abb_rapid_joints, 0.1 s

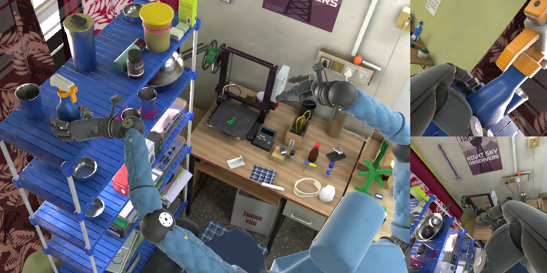R joints 138 10 -77 66 -93 97 -48, 484 7 198, 46 66 -60, 64 -71 -29, 71, tips 17 -13 122, 29 104 124, 6 44 75, -13 40 67. L joints -50 137 52 55 46 -69 153, 654 632 72, 87 37 -31, 39 -92 -1, 72, tips 17 -2 124, 28 -90 125, 6 -91 125, -17 -91 121. Torso joints 744. Camera -377 593 1198, 59 -23 -78, -30 -95 6
T_ROB_R: MoveAbsJ [138.0,9.6,-76.8,65.7,-93.2,97.0,-48.4], vmax, fine, tool0;
T_ROB_R: g_MoveTo 70.7;
T_ROB_R: Set_thumb [17.0,-13.2,121.8];
T_ROB_R: Set_index [28.9,104.3,124.1];
T_ROB_R: Set_middle [5.6,43.8,74.8];
T_ROB_R: Set_ring [-13.1,40.3,66.7];
T_ROB_L: MoveAbsJ [-49.9,136.6,51.6,55.1,46.4,-69.3,153.0], vmax, fine, tool0;
T_ROB_L: g_MoveTo 72.2;
T_ROB_L: Set_thumb [16.7,-1.7,123.6];
T_ROB_L: Set_index [27.5,-90.2,124.7];
T_ROB_L: Set_middle [5.6,-90.7,124.6];
T_ROB_L: Set_ring [-16.5,-90.7,120.9];
Set_torso [744.0];

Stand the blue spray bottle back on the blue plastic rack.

T_ROB_R: g_MoveTo 70.4;
T_ROB_R: Set_thumb [17.2,-13.2,121.5];
T_ROB_R: Set_index [28.5,105.8,123.9];
T_ROB_R: Set_middle [5.6,43.9,74.3];
T_ROB_R: Set_ring [-13.2,40.3,66.2];
T_ROB_L: MoveAbsJ [-49.7,136.5,51.5,55.6,46.3,-69.5,153.1], vmax, fine, tool0;
T_ROB_L: g_MoveTo 77.0;
T_ROB_L: Set_thumb [16.7,1.3,123.6];
T_ROB_L: Set_index [27.5,-94.2,124.7];
T_ROB_L: Set_middle [5.6,-94.7,124.7];
T_ROB_L: Set_ring [-16.5,-94.7,120.9];
